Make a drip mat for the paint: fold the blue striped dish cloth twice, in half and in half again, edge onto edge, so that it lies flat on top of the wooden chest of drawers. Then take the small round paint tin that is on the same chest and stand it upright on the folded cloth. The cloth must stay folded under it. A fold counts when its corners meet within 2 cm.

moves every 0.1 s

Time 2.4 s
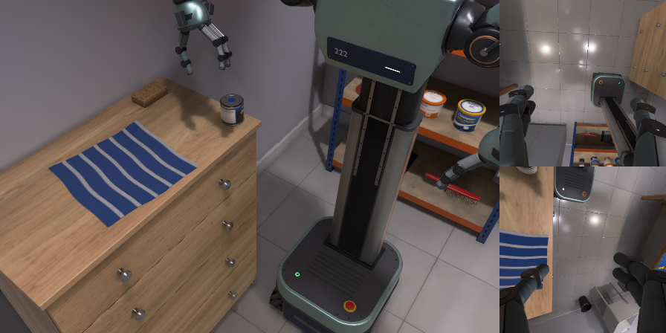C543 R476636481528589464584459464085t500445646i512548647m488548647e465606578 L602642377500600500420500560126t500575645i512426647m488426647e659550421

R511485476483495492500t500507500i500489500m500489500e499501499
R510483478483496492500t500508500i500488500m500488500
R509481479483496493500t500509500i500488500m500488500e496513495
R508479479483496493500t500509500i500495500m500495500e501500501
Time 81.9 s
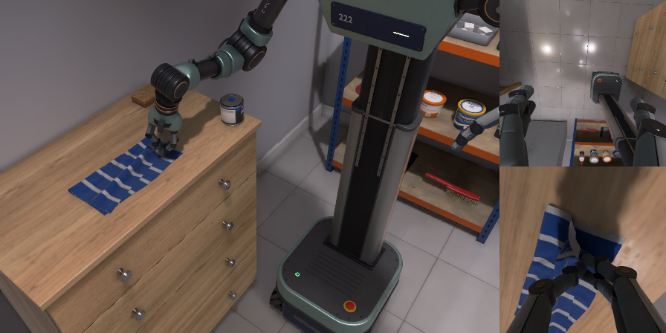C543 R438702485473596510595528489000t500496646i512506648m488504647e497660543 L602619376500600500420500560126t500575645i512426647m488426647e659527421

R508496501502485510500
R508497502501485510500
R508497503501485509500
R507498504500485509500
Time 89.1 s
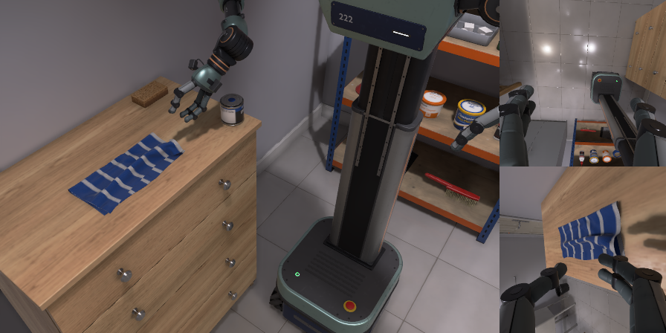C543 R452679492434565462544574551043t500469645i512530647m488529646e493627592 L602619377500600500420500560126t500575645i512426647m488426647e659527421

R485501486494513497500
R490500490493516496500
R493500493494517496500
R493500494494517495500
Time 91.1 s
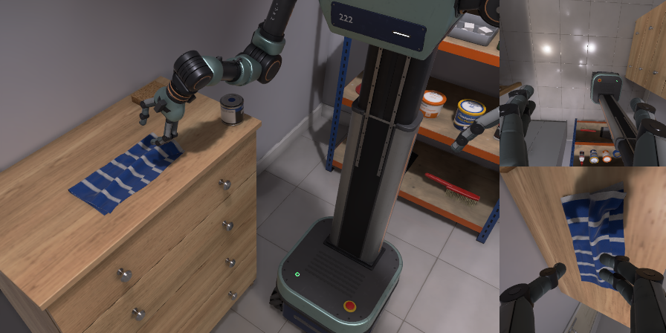C543 R435682477444582512560549437045t500468645i512531647m488530646e507664532 L602619376500600500420500560126t500575645i512426647m488426647e659527421

R494500496493516496500
R494500497494516496500
R494501497493517496500
R494501497493517496500
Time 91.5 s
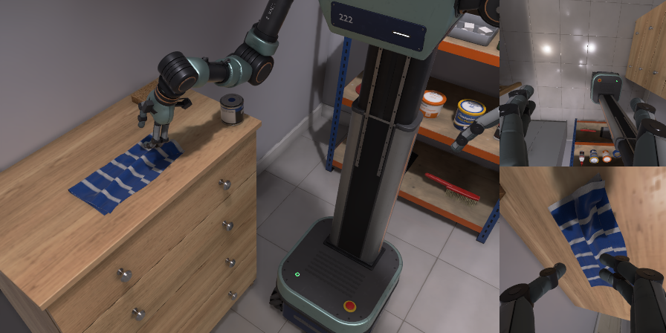C543 R432683475453587516544539419045t500468645i512531647m488530646e501662527 L602619376500600500420500560126t500575645i512426647m488426647e659527421

R494501497494517495500
R493501497494517495500
R493502497493517495500
R494502497493517495500
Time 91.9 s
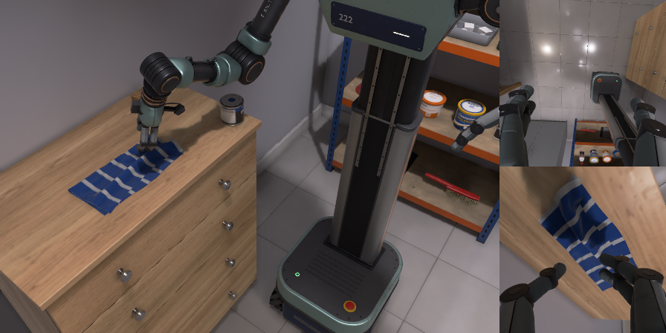C543 R430684474465592519523528407045t500468645i512531647m488530646e495658523 L602619376500600500420500560126t500575645i512426647m488426647e659527421

R494502497493517496500
R494502497493517496500
R494502497493517495500
R494502497493516495500
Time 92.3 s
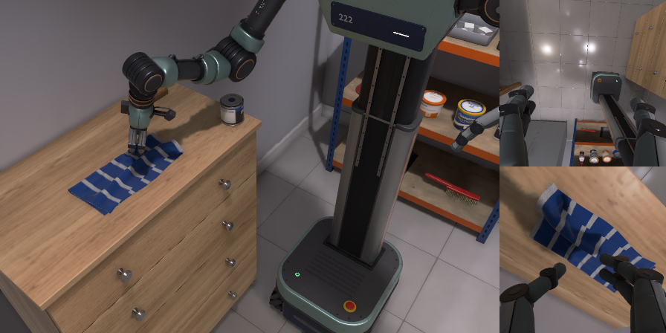C543 R427686472476596517500518402045t500468645i512531647m488530646e489654520 L602619376500600500420500560126t500575645i512426647m488426647e659527421

R494504498493516496500
R493504498494517496500
R493504498494517495500
R494505497493516496500
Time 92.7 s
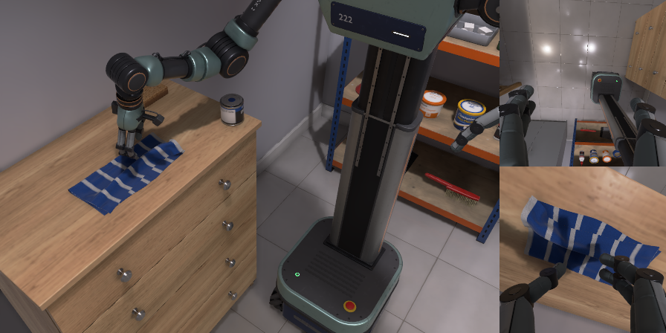C543 R424688470487598513476510403045t500468645i512531647m488530646e484650519 L602619376500600500420500560126t500575645i512426647m488426647e659527421

R494506497493517496500
R494507498493517495500
R495509499493517496500
R495509500494515496500
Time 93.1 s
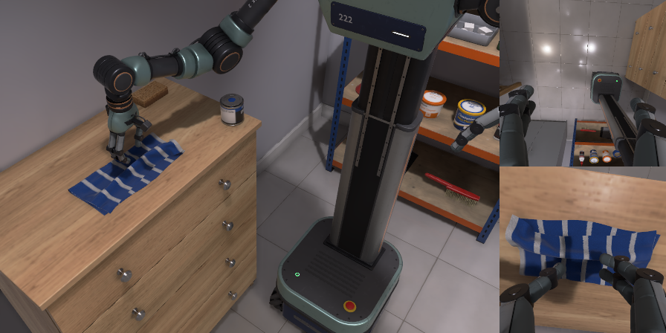C543 R422692468496600505452503412045t500468645i512531647m488530646e481647520 L602619376500600500420500560126t500575645i512426647m488426647e659527421

R497509500495512497500
R498507500496510498500
R500504501
R500500501499501500500
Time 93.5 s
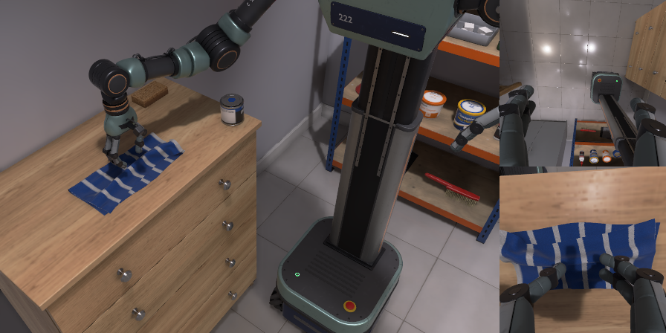C543 R420695468500600500440500420045t500468645i512531647m488530646e479646521 L602619376500600500420500560126t500575645i512426647m488426647e659527421

hold
hold
R502506500
R502512500
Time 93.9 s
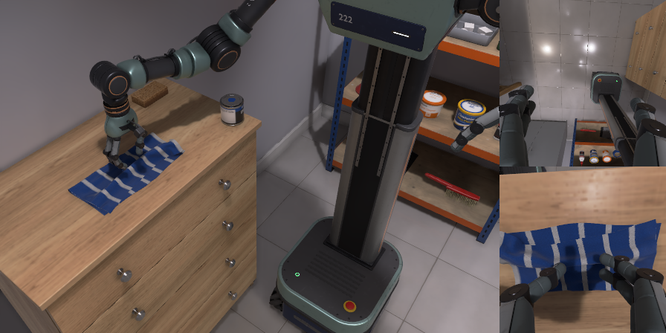C543 R421697468500600500440500420045t500468645i512531647m488530646e480647521 L602619376500600500420500560126t500575645i512426647m488426647e659527421

R503515499
R503515499499499500500
R503514499
R502514499
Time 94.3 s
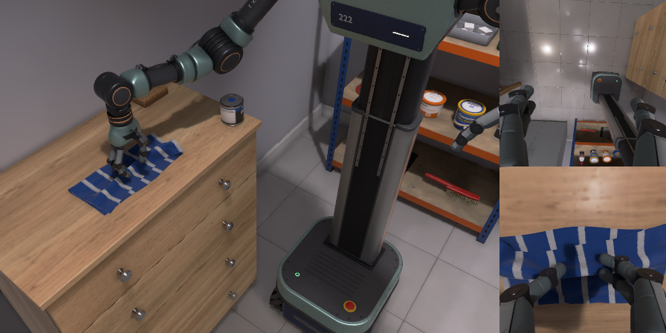C543 R421704467500600499440500420045t500468645i512531647m488530646e481648520 L602619376500600500420500560126t500575645i512426647m488426647e659527421

R502513499500499501500
R502511500
R501508500
R501504501499500500500
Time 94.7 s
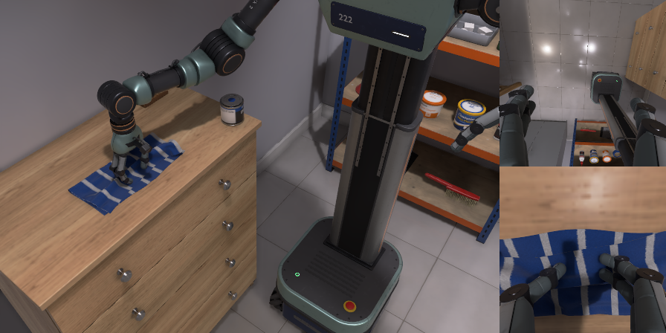C543 R422709467500600499441499419045t500468645i512531647m488530646e482649519 L602619376500600500420500560126t500575645i512426647m488426647e659527421

hold
hold
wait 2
R501500501t500505500i500495500m500495500
R501501501
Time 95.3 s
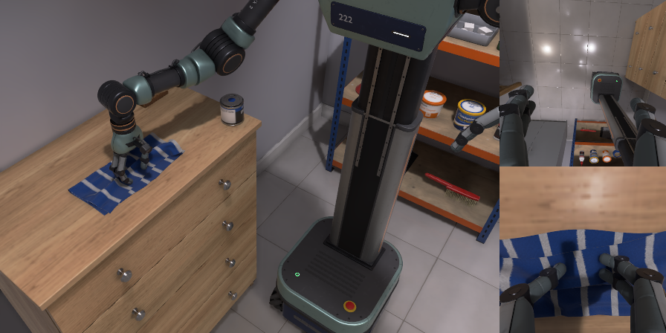C543 R422709467499600499441499419043t500469645i512530647m488529646e482649520 L602619376500600500420500560126t500575645i512426647m488426647e659527421

R501502501t500505500i500494500
R501503501t500505500i500494500m500495500
Rt500505500i500494500
Rt500505500i500494500m500495500
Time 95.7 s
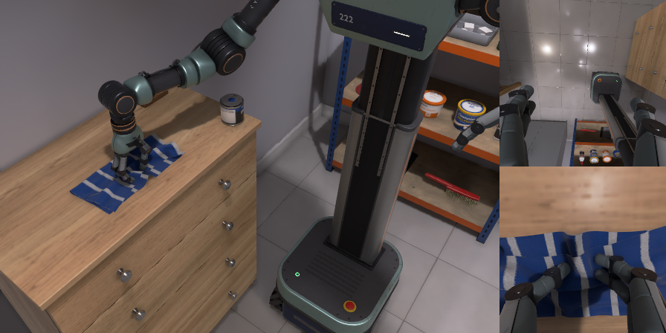C543 R422709467499600499441499419031t500475645i512523647m488523646e482649519 L602619377500600500420500560126t500575645i512426647m488426647e659527421

Rt500505500i500494500m500495500
Rt500504500i500495500m500495500
Rt500504500i500495500m500495500
Rt500504500i500495500m500495500
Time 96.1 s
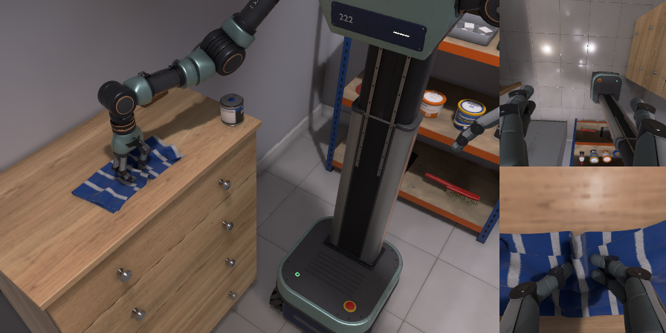C543 R422709467499600499441499419021t500479645i512517647m488518646e482649519 L602619376500600500420500560126t500575645i512426647m488426647e659527421

Rt500504500i500495500m500495500
Rt500504500i500495500m500495500
Rt500504500i500495500m500495500
Rt500504500i500495500m500495500
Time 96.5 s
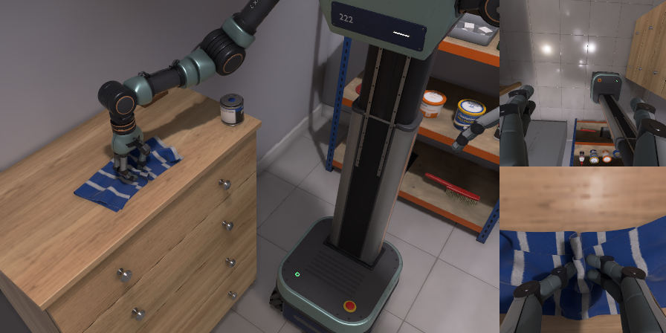C543 R422709467499600499441498419011t500484645i512512647m488513647e482649519 L602619376500600500420500560126t500575645i512426647m488426647e659527421

Rt500504500i500495500m500495500
Rt500504500i500495500m500495500
Rt500504500i500495500m500495500
Rt500504500i500495500m500495500
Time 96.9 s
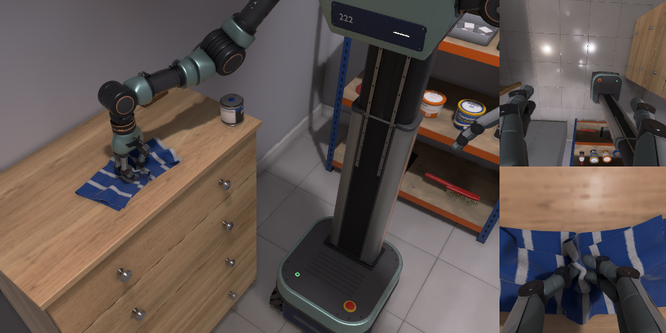C543 R422709467499600499441498419002t500488645i512507647m488508647e482649519 L602619376500600500420500560126t500575645i512426647m488426647e659527421

Rt500504500i500495500m500495500
Rt500502500i500494500m500494500
Ri500498499m500498499
R501504502t500510496i500492496m500492496
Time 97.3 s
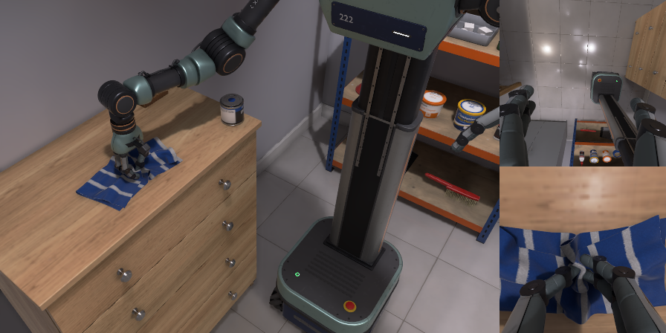C543 R422709466499600498441498419000t500488646i512504647m488505647e482649519 L602619376500600500420500560126t500575645i512426647m488426647e659527421

Rt500517492i500487493m500487493
R501503502t500521490i500483492m500484492
R501502501t500520490
Ri500484492
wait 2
